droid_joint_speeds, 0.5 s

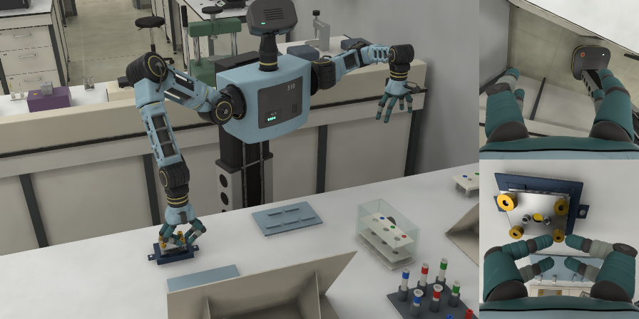R joints 7 133 -56 125 -67 27 102, 274 -503 53, 13 -4 -99, 25 97 0, 14, tips 19 -15 109, 19 15 109, -19 15 109, -19 -15 109. L joints 97 110 -77 134 -78 106 -64, 279 402 211, 0 0 -100, 0 -100 0, 112, tips 19 66 131, 19 -66 131, -19 -66 131, -19 66 131. Torso joints 756. Base. Camera 1361 -1053 988, -72 50 -48, 59 81 -4

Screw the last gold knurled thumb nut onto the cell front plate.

[0.52, -0.22, -0.24, -0.09, 0.05, 0.50, -2.25, 0.88, 0.000, 0.000, 0.000, 0.000, 0.000, 0.000, 0.000, 0.000, 0.000, 0.000, 0.000, 0.000, 0.00, 0.00, 0.00, 0.00, 0.00, 0.00, 0.00, 0.00, 0.000, 0.000, 0.000, 0.000, 0.000, 0.000, 0.000, 0.000, 0.000, 0.000, 0.000, 0.000, 0.000, 0.000, 0.000, 0.000]
